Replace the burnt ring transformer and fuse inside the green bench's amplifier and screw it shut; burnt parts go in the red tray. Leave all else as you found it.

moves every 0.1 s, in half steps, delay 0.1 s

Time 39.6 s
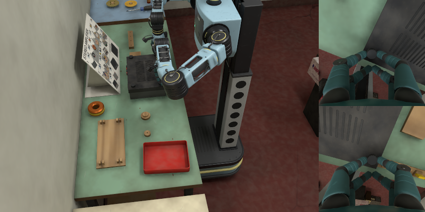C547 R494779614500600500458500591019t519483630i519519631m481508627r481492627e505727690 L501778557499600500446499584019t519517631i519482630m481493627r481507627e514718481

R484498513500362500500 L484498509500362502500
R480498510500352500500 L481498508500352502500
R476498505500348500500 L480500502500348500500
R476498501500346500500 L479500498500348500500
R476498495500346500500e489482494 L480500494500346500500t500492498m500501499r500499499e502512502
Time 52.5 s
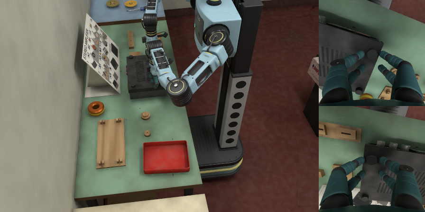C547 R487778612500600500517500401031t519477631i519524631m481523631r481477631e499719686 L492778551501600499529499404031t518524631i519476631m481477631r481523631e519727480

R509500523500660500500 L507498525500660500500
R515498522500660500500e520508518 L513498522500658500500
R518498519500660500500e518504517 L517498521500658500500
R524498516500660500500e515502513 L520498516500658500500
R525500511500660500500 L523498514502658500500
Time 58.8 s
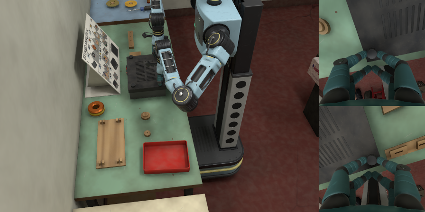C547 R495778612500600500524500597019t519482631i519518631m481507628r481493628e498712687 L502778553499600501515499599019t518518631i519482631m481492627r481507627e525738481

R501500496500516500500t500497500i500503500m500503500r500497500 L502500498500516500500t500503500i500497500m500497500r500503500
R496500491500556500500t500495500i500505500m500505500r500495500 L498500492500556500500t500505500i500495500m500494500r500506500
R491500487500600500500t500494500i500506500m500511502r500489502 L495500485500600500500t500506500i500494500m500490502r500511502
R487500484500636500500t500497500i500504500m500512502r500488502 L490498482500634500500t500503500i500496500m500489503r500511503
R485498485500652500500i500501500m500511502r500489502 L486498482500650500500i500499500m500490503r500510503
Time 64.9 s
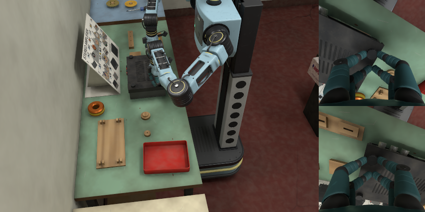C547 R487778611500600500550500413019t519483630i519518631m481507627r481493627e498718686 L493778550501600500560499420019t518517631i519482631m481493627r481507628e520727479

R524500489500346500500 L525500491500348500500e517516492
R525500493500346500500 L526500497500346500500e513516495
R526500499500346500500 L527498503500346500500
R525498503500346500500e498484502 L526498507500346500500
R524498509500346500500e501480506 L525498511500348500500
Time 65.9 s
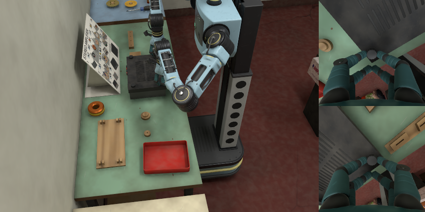C547 R494778611500600500549500587019t519483630i519518631m481507627r481493627e497713686 L502778552500600501541499591019t518517631i519482631m481493627r481507628e525737480

R505496503500474500500
R504496501
hold
L502498500
hold
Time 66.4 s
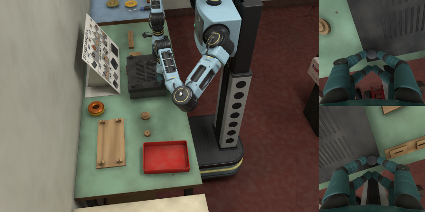C547 R495778611500600500524500597019t519483630i519518631m481507627r481493627e498712687 L502778553499600501515499599019t518517631i519482631m481493627r481507628e525738481

L502498500
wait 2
R502498500 L502500500t500496499i499507498m500501500r500499500
R502496500 Lt500499500i500499500m500499500r500499500
R502494500 L502502500t500502500i500498500m500498500r500502500
R502492500t500508498i500487495 L502498500500504500500t500504500i500496500m500496500r500504500
R502488500 L495472495500522500500t500506500i500495500m500490502r500510502
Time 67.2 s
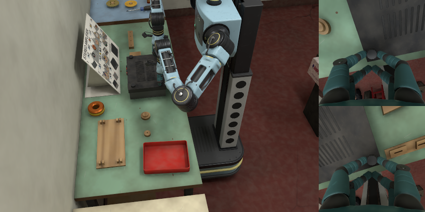C547 R495777611500600500524500597019t519483630i519518631m481507627r481493627e498712687 L502778553499600501515499599021t518518631i519481631m481492628r481507628e525738481

R500484500 L486446491500548500500m500488502r500512502e476454493
R500480500 L474444485500586500500t500502500i500498500m500489503r500511503e474438485
R502476502 L463460481500618500500m500492502r500508502e480440484
R503466504 L455480481500642500500
R498456509500504500500 L449490480500650500500m500497501
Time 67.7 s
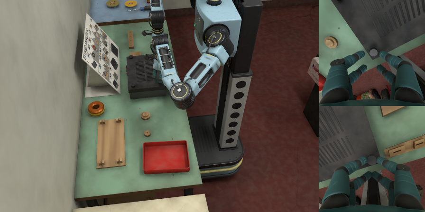C547 R494774611500600500524500597019t519483631i519518631m481507627r481493627e498711687 L499770551500600501551499586031t518524631i519477631m481480630r481520630e522731479

R477456537500524500500 L446496484500654500500r500502500
R454462575500548500500 L444500487500656502500
R433476612500570500500 L442502494500656502500
R421486634500582500500 L441500502500658502500
R415496646500588500500 L442498508500656502500e471480520
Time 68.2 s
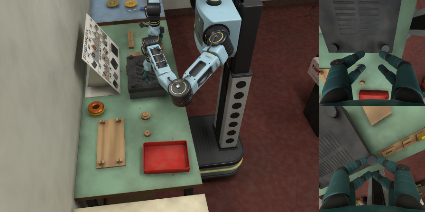C547 R489767621500600500543500590019t519483631i519518631m481507627r481493627e505708695 L488770547501600501600499499031t518524631i519477631m481477631r481523631e519726479

R410500649502590500500 L445498509500656502500e470478522
R408502649502592500500 L449498512500656502500
R406502652502592502500 L454498515500656502500
R407502654502592502500 L457498519500658502500
R408502658502592502500 L461498520500656502500
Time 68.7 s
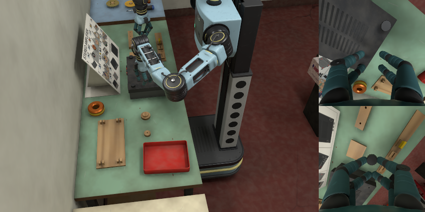C547 R473767647501600499583500555019t519483631i519518631m481507627r481493627e522707707 L477770548502600500557499418031t518524631i519477631m481477631r481524631e514723483

R406504662502592502500 L468498521500656502500
R404510662502594502500e489496496 L473498520500656502500e477482525
R409538655502590502500 L477498517500656502500
R420568639504580501500 L480498512500656502500
R443596603504556501500 L485498507500656500500
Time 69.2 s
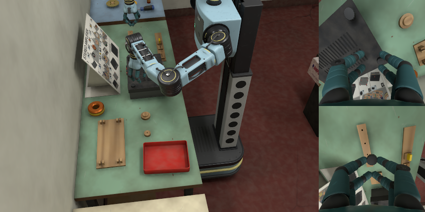C547 R452769681501600498599499489019t519483631i519518631m481507627r481493627e524707707 L469769553501600499446500416031t518524631i519477631m481477631r481524631e509720488

R465604566 L488500502500656500500
R484594532 L491500498500656502500
R494574511503504504500 L491500494500654502500
R498546502 L492504491500642502500e498490500
L492510489500622502500e498490500
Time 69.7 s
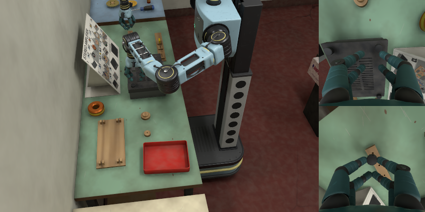C547 R444787695501600499594499465019t519483631i519518631m481507627r481493627e517711704 L466770555500600499400500507031t518524631i519477631m481477631r481524631e508718490

L494512491500582500500
L499508494500546500500
hold
hold
hold
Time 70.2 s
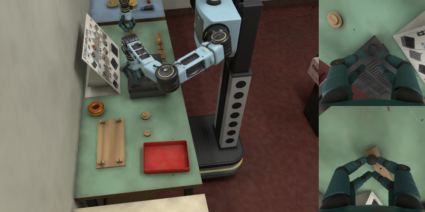C547 R444790695500600499594500465019t519483631i519518631m481507627r481493627e517712704 L465771554499600500419500558031t518524631i519477631m481477631r481524631e507717490

hold
hold
hold
R504498497
L501498496
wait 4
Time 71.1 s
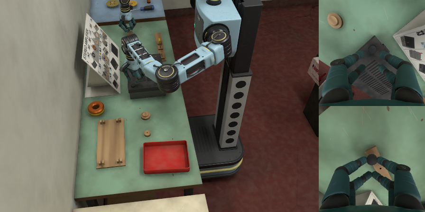C547 R444790695500600500594500465019t519483631i519518631m481507627r481493627e517712704 L465771554499600500419499559031t518524631i519477631m481477631r481524631e508717490

R504498497
R507502494
R509506494
R507508496
R505510497
R504512497
R504514497
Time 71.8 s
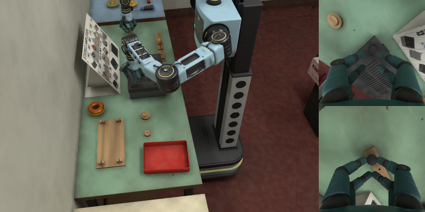C547 R445791694500600500594500465019t519483631i519518631m481507627r481493627e517712704 L465771554499600500419499559031t518524631i519477631m481477631r481524631e508717490

R504514497
R502510498
R502506498
hold
hold
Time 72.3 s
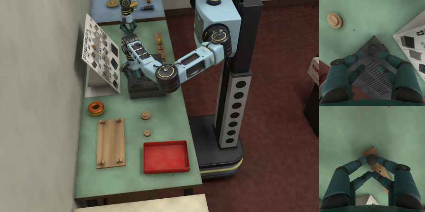C547 R445794694500600500594500465019t519483631i519518631m481507627r481493627e517713704 L465771554499600500419499559031t518524631i519477631m481477631r481524631e508717490

hold
Rt500506498i501490496
Rt500502500i500497499m500499500r500501500
Rt500499500i500501500m500501500r500499500
Rt500497500i500503500m500503500r500497500
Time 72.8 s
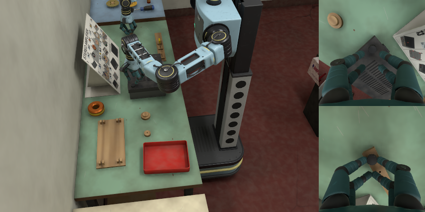C547 R445794694500600500594500465019t519483631i519518631m481507627r481493627e517713703 L465771554499600500419499559031t518524631i519477631m481477631r481524631e508717490

Rt500495500i500505500m500505500r500495500
Rt500494500i500506500m500511502r500489502
Rt500497500i500503500m500512503r500488503
Rm500511503r500490503
Rr500493502
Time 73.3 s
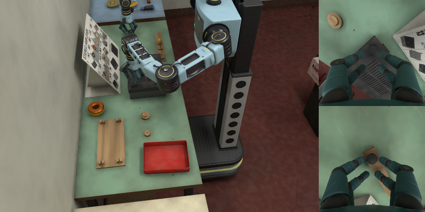C547 R445794694500600500594500465030t519477631i519523631m481514628r481486628e517713703 L465771554499600500419499559031t518524631i519477631m481477631r481524631e508717490

Rm500504501
R502488498
R502440491r500498500
R504388479500506500500m500501500
R503368463500530500500
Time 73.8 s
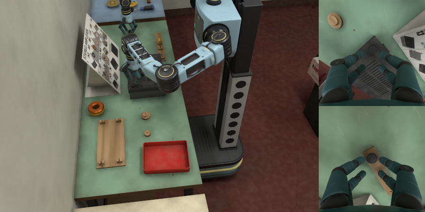C547 R445792694500600499594500465031t519477631i519524631m481523631r481477631e517713704 L464771554499600500419500559031t518524631i519477631m481477631r481524631e508717490

R499378445500560500500
R495412436500598498500e484478493
R494442432500626498500e477484488
R498466429500646498500e472490485
R503482426500654498500e472494485
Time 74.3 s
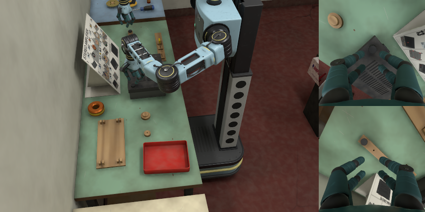C547 R445771684499600500570500429031t519477631i519524631m481523631r481476631e518708705 L465771554499600500419499559031t518524631i519477631m481477631r481524631e508717490

R508490421500656498500
R514496418500656500500
R519500414500658500500
R525500411498658500500
R530498408498658500500
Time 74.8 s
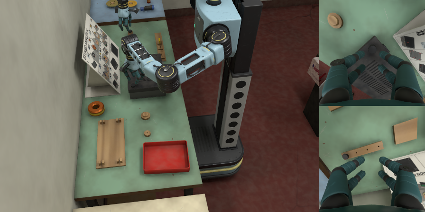C547 R446770668500600501472501404031t519477631i519524631m481523631r481476631e514707702 L465771554499600500419500559031t518524631i519477631m481477631r481524631e508717490

R534496405498658500500e479498486
R535496403498658500500e474498481
R537496399498658500500e466496474
R537498392498658500500
R538498386498658500500
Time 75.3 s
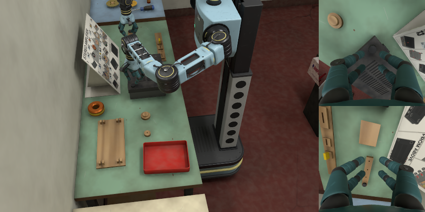C547 R451769649500600500402500479031t519477631i519524631m481523631r481476631e510707699 L465771554499600500419500559031t518524631i519477631m481477631r481524631e508717490

R539498380498658500500
R536498374498658500500e444504444
R533498371498658500500e440502435
R531500371498654500500
R523506383498638500500
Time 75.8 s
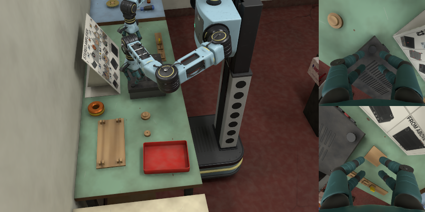C547 R457769626500600500435499576031t519477631i519524631m481523631r481476631e500708690 L465771554499600500419499559031t518524631i519477631m481477631r481524631e508717490

R517512403498612500500
R510512437498574500500
R507508466498540500500
hold
hold
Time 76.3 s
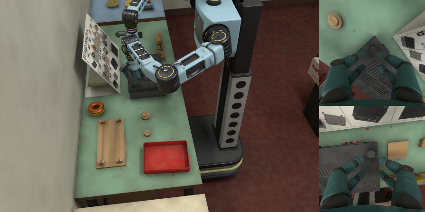C547 R460771609500600500501500600031t519477631i519524631m481523631r481476631e492710679 L465771553499600500419499559031t518524631i519477631m481477631r481524631e508717490

hold
L502500500
hold
hold
R502500502
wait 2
R500512502500502500500 L504512499500510500500
R498524502 L504522499500518500500
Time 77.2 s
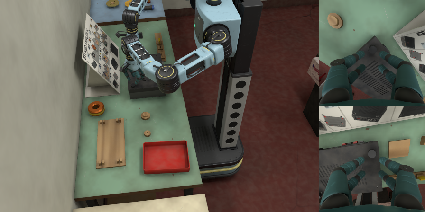C547 R460771608500600500503500600031t519477631i519524631m481523631r481476631e492710679 L465771554499600500419499559031t518524631i519477631m481477631r481524631e508717490

R498532500500504500500 L504532497500526500500
R498532500500504500500 L504532497500526500500
R498526498 L506528499500524500500
R498520498500502500500 L506522499500518502500
R500512500 L504512499500512502500
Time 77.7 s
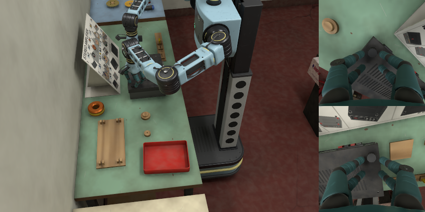C547 R460777609500600500505500600031t519477631i519524631m481523631r481476631e492713678 L465777553500600500429500570031t518524631i519477631m481477631r481524631e508719490

L504506499
hold
hold
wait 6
Rt500505500i500495500m500496500r500504500 L500500502500498500500t500495500i500505500m500505500r500495500
R502500500500498500500
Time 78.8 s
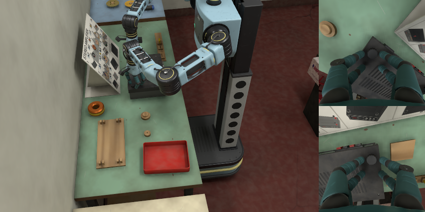C547 R459778609500600500505500600031t519477631i519524631m481523631r481476631e492713678 L465778553499600500433499574031t518524631i519477631m481477631r481524631e508719489

Rm500496500 L502500502500496500500m500505500
R502500498500496500500t499504500i500495500m500496500r500504500 Lt500496500i500504500m500504500r500496500
Rt499500500m500496500r500504500 L502498502500496500500t500497499i500505499m500505499r500495499
R502500500500496500500t500502499i500497499m500498499r500502499 L502498500500496500500t500492497i500512496m500512496r500489496
R502500502500494500500t500506498i500490496m500492497r500508497 L502498502500494500500t500488495i500518492m500517492r500483493
